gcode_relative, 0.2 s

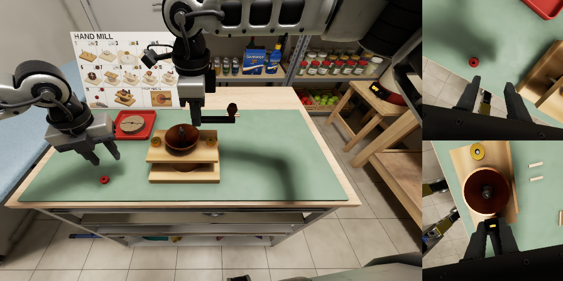R 427 -18 205, -1 0 -100, 99 -13 -1, 21. L 400 226 121, 0 0 -100, 21 -98 0, 40. Base. Head -8 49. Camera 117 -11 473, 65 -9 -76, -14 -99 0

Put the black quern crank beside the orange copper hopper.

T1 G91 G1 X1.1 Y21.4 Z0.6 A0.0 B0.0 C0.0 S11.2
T2 G91 G1 X-3.7 Y25.3 Z-26.8 A-0.2 B0.0 C21.4 S40.4
